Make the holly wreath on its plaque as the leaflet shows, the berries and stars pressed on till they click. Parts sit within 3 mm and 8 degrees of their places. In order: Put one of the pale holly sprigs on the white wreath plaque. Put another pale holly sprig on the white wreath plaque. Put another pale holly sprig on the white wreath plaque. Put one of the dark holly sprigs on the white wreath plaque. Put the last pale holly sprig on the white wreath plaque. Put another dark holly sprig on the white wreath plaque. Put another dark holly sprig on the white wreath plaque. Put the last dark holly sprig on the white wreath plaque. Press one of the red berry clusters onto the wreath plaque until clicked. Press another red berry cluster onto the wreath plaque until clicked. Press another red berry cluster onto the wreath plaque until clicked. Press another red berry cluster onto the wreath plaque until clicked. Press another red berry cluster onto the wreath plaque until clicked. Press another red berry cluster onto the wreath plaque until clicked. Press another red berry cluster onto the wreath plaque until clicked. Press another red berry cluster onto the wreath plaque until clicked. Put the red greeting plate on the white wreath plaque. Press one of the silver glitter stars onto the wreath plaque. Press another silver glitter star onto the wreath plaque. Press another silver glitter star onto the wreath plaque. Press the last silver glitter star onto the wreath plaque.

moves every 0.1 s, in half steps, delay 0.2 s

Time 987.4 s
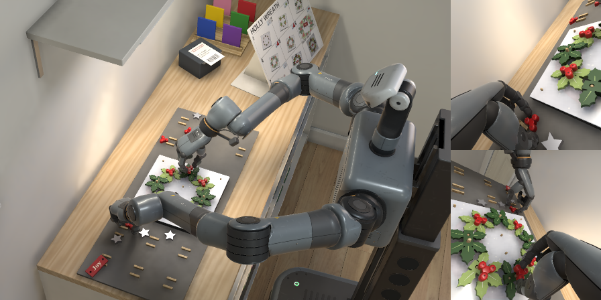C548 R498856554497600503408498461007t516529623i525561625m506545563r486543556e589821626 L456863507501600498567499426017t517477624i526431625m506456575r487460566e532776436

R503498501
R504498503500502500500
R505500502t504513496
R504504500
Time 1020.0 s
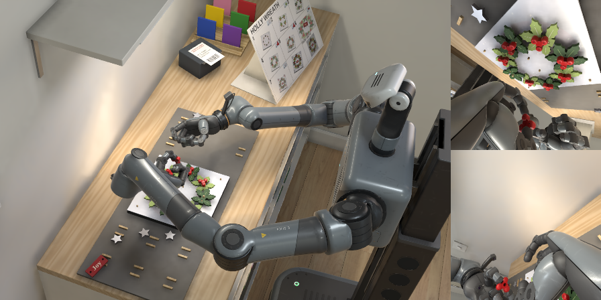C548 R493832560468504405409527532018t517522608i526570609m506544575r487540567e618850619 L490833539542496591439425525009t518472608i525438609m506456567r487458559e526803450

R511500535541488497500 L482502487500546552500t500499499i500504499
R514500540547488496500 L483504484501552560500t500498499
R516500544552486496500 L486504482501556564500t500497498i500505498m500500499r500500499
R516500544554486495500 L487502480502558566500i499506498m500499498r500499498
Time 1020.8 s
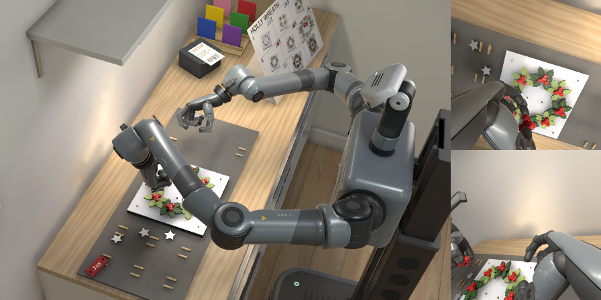C548 R499835576486565426404510528018t517522608i526570609m506544575r487540567e616823636 L484835531576551540540414532009t517472607i525438609m506455565r486457557e525792455

R513504538552486496500 L496504479501556564500
R515506537552486496500 L495504478501558564500
R517504538552486496500 L497506477501558564500
R516504537552486496500 L497506477502554562500
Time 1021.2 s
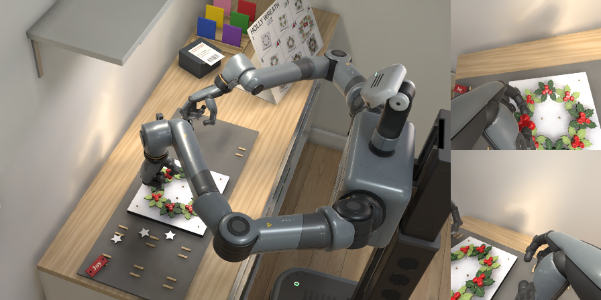C548 R503838585494589456402504520018t517522608i526570609m506544575r487540567e614814638 L481836526553584511584446503008t517472607i525438609m506455564r486457557e527789443

R516506535549486495500 L498506479503552559500
R511504530541488497500 L500506482503546550500
R507504523532492497500 L500508487502536539500
R505504515521496498500 L500506491502522526500
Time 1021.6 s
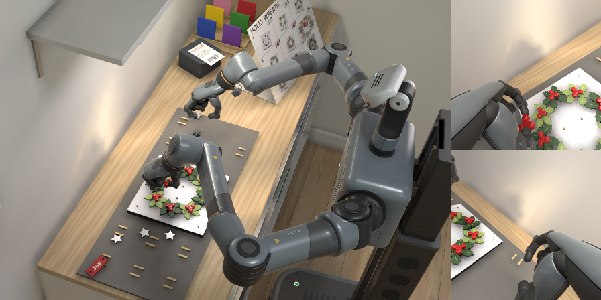C548 R506840594500599489401501511018t517522608i526570609m506544575r487540567e613808639 L480837522514599499593486466008t517472607i525438609m506455563r486457557e533790428

R505502509511498499500 L499504494500510513500
R502500504504498500500 L498502496500504504500
R501500502
hold
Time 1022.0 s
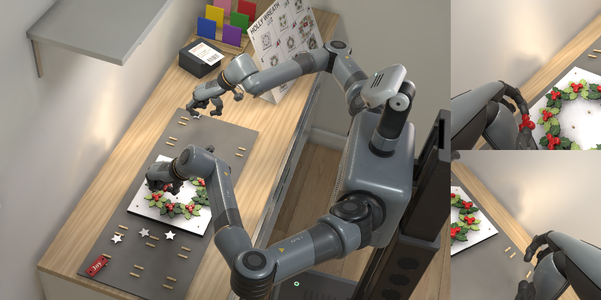C548 R507841596501600500400501509018t517522608i526570609m506544575r487540567e613807639 L480838520501600499590499456008t517472607i525438609m506455563r486457557e536791424

hold
L509506504500496500500e498498501
L524514512500490500500e496502505
L559532524500478500500e489514519
L592550536500468500500e481530530
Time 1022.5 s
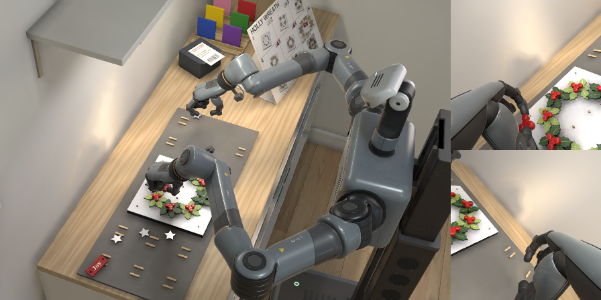C548 R507840596501600500400501509018t517522608i526570609m506544575r487540567e613807639 L481839521501600499591499458008t517472607i525438609m506455563r486457557e535791424

L606560540500464500500e477542543
L601562536500464500500e475550556
L571552524500474500500e482536543
L538536512500486500500e490526530
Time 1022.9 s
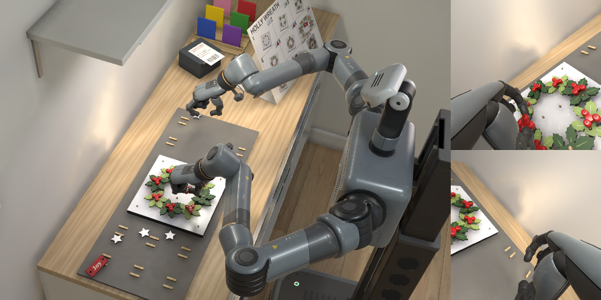C548 R507841596501600500400501509018t517522608i526570609m506544575r487540567e613807639 L498848527501600499597499477008t517472607i525438609m506455563r486457557e532797430

L515518503e497516515
L504506500e499502503
hold
hold
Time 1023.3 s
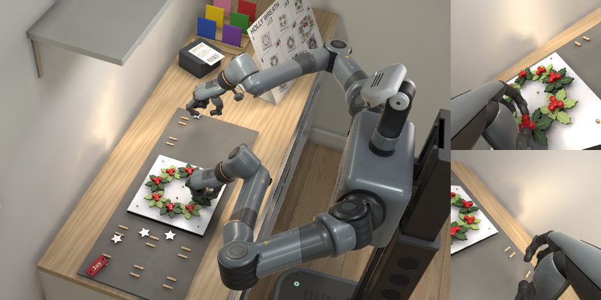C548 R507841597501600500400501509018t517522608i526570609m506544575r487540567e613807639 L508856530501600500599499490008t517472607i525438609m506455563r486457557e530803437

hold
L497500499506496499500
L496502500513494498500
L497506499511496499500
